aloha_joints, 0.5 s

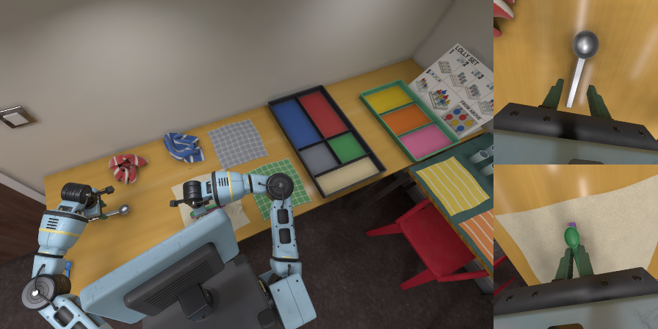R joints 140 25 -97 103 -77 87 -15, 492 -78 874, 0 0 -100, 100 1 0, 12. L joints 132 37 -91 68 -86 96 -63, 643 298 874, 0 1 -100, -100 7 0, 45. Torso joints 280. Base. Camera 124 -91 1943, 41 -22 -89, -39 -92 4
[2.308, 0.646, -1.588, 1.187, -1.504, 1.672, -1.102, 0.41, 2.441, 0.444, -1.693, 1.789, -1.344, 1.515, -0.261, 0.11, 0.280, 0.000, 0.000, 0.000]

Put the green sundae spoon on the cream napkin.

[2.242, 0.663, -1.596, 1.203, -1.528, 1.604, -1.104, 0.41, 2.424, 0.444, -1.703, 1.780, -1.361, 1.503, -0.262, 0.07, 0.280, 0.000, 0.000, 0.000]
